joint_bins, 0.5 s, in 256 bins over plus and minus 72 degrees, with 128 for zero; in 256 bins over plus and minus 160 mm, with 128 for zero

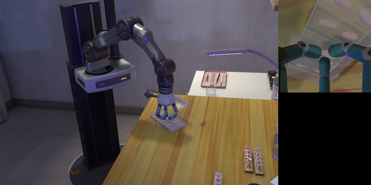R joints -15 55 79 46 -78, 487 119 20, -1 0 -100, -6 100 0, 12, tips 0 -12 110, 11 6 111, -11 7 111. Torso joints 540. Camera 1490 -503 708, -81 40 -43, 48 87 -8

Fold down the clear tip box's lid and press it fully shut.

128 128 128 128 128 45 128 125 129 131 130 129 124 130 129 128
